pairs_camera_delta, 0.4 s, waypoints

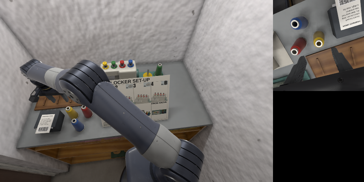R -407 47 715, 0 59 81, -100 5 -3, 59. Base. Head -7 54. Camera 817, 0 -59 -81

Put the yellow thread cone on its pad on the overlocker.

position x=-1 y=+76 z=+107 rotation rx=-0.1 ry=-0.4 rz=-0.3 | base forward=+0 left=+0 turn_left=+0.0 | head pan=+0.0 tilt=-0.1
